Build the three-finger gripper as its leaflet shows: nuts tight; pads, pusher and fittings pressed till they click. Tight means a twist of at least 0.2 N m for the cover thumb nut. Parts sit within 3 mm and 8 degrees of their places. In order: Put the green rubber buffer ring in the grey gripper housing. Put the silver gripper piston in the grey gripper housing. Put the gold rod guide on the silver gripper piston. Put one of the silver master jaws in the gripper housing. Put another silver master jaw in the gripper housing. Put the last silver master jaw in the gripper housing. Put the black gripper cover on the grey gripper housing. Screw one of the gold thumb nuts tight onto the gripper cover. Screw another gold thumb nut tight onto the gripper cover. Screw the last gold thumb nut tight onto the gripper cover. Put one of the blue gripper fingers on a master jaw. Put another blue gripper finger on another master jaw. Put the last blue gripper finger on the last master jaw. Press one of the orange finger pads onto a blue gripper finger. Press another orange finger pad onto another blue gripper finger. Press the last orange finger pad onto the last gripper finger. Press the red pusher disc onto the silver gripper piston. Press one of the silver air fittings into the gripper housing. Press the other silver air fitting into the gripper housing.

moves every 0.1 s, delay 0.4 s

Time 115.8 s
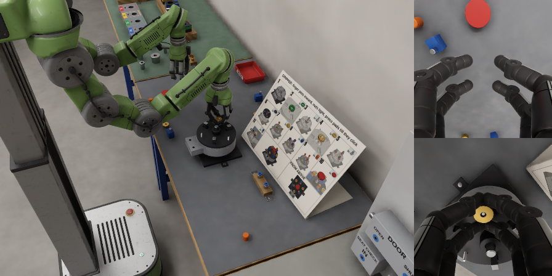C544 R508726510500600500595500468000t519496647i518506646m482505646r482498645e447690471 L469721575500600500522500598025t519521647i518480646m482479647r482521646e401687550

R499499500500446500500t500490500i500510501m500513502r500487502
R500499499500444499500t500496500i500505501m500506501r500493501
R499500499500445500500t500499500m500502500r500498500
R499499499500445500500m500499500r500501500
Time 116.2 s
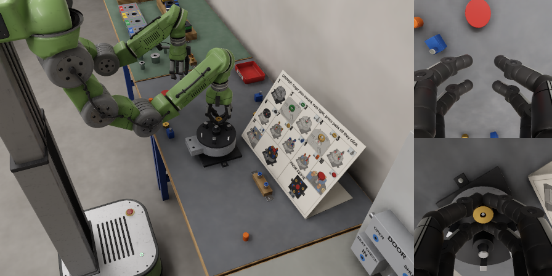C544 R508726510500600500600500494000t519492646i518508646m482506645r482494645e447689471 L469722575500600500522500598025t519521647i518480646m482479647r482521646e401687550

R499499499500445500500
R499500499500445500500
R499500499500445500500i500499500
R499499499500445500500
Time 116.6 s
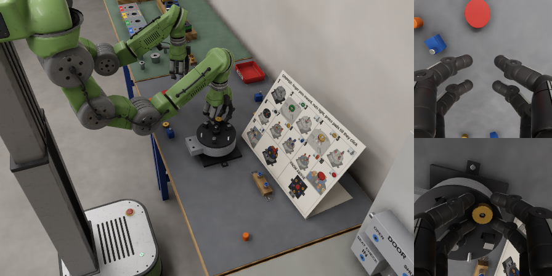C544 R508726511500600500575500566018t518483646i518517647m482517647r482482647e446687471 L469722575500600500522500598025t519521647i518480646m482479647r482521646e401687550

R499499499500445500500
R499499500500445500500
R499499499500445500500
R499499499500445500500
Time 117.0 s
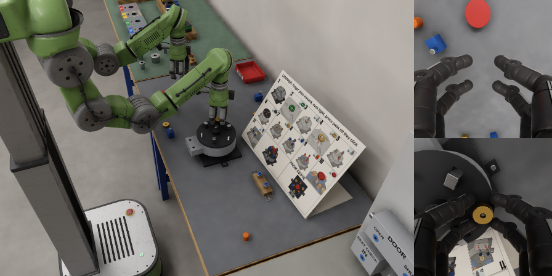C544 R508726510500600500505500600018t519483646i518517647m482516647r482483647e446685470 L469722575500600500522500598025t519521647i518480646m482479647r482521646e401687550

R498499499500445500500
R498499499500445500500
R499498499500445500500
R499498499500445500500
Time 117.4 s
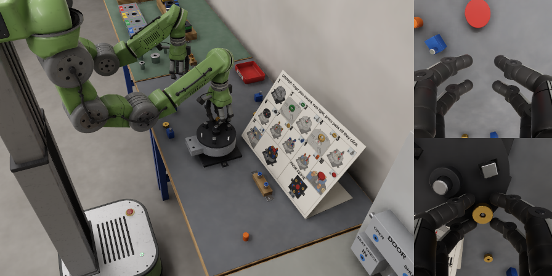C544 R508726510500600500432500574017t519483646i518516647m482516647r482483647e445682470 L469722575500600500522500598025t519521647i518480646m482479647r482521646e401687550

R500498499500445499500
R499499500501445500500
R499500500500445500500
R499500500500445500500
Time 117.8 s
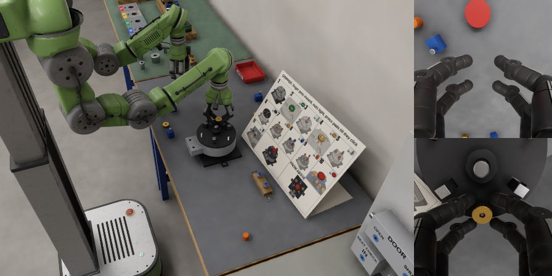C544 R508726510500600500401500514017t519483646i518516647m482516647r482483647e444679469 L469722575500600500522500598025t519521647i518480646m482479647r482521646e401687550

R499500499500445500500
R499500499500447500500
R499500499500458500500
R498499499501472500500
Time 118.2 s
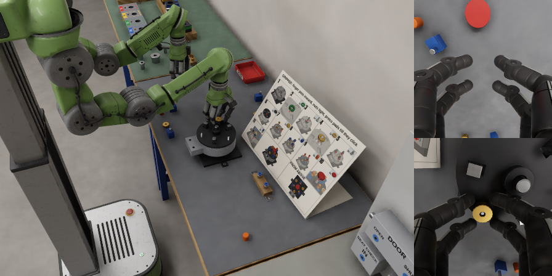C544 R508726510499600500427500432017t519483646i518516647m482516647r482483647e444676469 L469722575500600500522500598025t519521647i518480646m482479647r482521646e401687550

R499499499501486500500
hold
hold
hold
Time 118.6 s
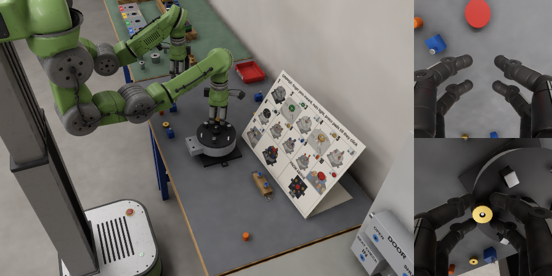C544 R508726510499600499490499400017t519483646i518516647m482516647r482483647e443673469 L469722575500600500522500598025t519521647i518480646m482479647r482521646e401687550

R499499500500492499500t500502500i500497500m500497500r500503500
R499499500500483499500t500504500i500494500m500495500r500505500
R498499499500471500500t500504500m500495500r500505500
R499499499500462500500t500504500i500494500m500495500r500505500
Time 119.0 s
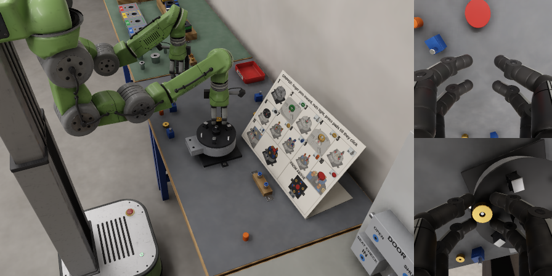C544 R508726510499600500503500400017t519483646i518516647m482516647r482483647e443673469 L469722575500600500522500598025t519521647i518480646m482479647r482521646e401687550

R499499499500457500500t500504500i500494500m500495500r500505500
R498500499500458500500t500504501i500494500m500495500r500505500
R498500499500464500500t500504500i500498499m500494500r500505500
R498501500500472500500t500501499i500495497m500497498r500503498
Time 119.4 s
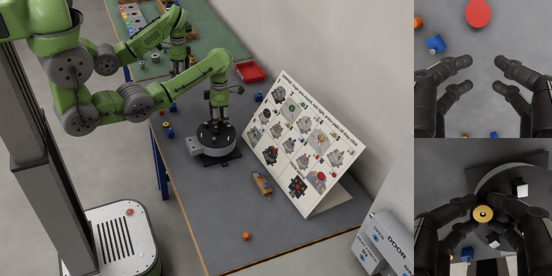C544 R508726510500600500525500403010t519486646i518512647m482513647r482487647e443672468 L469722575500600500522500598025t519521647i518480646m482479647r482521646e401687550

R498500500500481500500t500505497i500487494m500491495r500509495
R497500500500490500500t500512495i500478490m500482491r500518491
R497499500500506500500t500512495m500482491r500518491
R498499500500522500500t500512495i500478490m500481491r500519491
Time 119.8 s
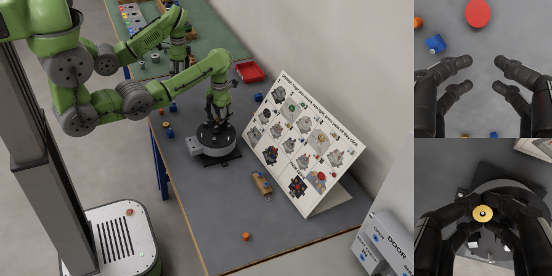C544 R508726510500600500574500433002t519491647i518509648m482507647r482492647e443669468 L469722575500600500522500598025t519521647i518480646m482479647r482521646e401687550

R498499499500539500500
R497499499500551500500
R497500499500557500500i500481489m500480490
R497500499500559500500t499510495r500519490
